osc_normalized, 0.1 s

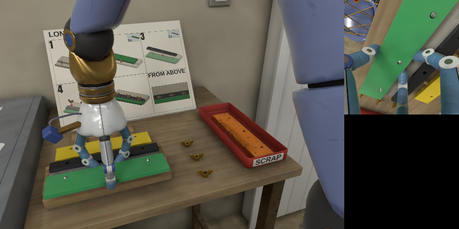R 461 56 57, -2 3 -100, 96 -28 -2, 51, tips 0 -46 147, 23 16 145, -21 15 144. Base. Camera 57 170 381, 74 -49 -46, -57 -82 -2

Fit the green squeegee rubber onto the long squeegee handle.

[0.000, 0.000, 0.000, 0.000, 0.000, 0.000, 0.50, 0.000, -0.057, 0.019, 0.001, 0.049, 0.012, 0.007, 0.050, 0.008, 0.000, 0.000, 0.000]
